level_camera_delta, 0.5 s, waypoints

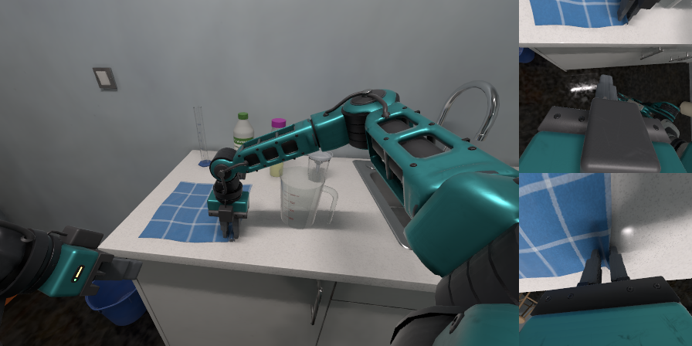R -77 426 409, -2 100 0, 100 2 -8, 19. L -216 316 219, 35 80 49, 91 -16 -37, 0. Camera 439, 0 51 86, 100 0 0

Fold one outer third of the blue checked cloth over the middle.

R493505501500500499486 L500500501
